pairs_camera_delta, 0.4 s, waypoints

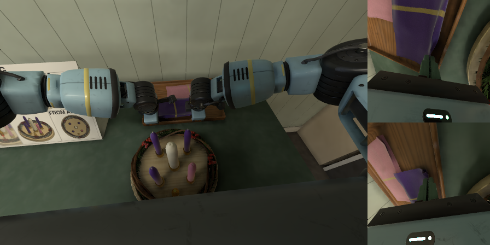R 49 -42 622, -3 24 97, 9 97 -23, 2. L -126 -28 612, -3 24 97, 9 97 -23, 3. Base. Head -6 54. Camera 514, 0 -58 -81

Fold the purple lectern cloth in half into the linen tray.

R: position x=+0 y=+4 z=-1 rotation rx=+0.5 ry=-0.4 rz=+0.3 grip=-2 | L: position x=+2 y=+4 z=-1 rotation rx=+0.5 ry=+0.0 rz=+0.0 grip=-2 | base forward=+0 left=+0 turn_left=+0.0 | head pan=+0.2 tilt=-0.5
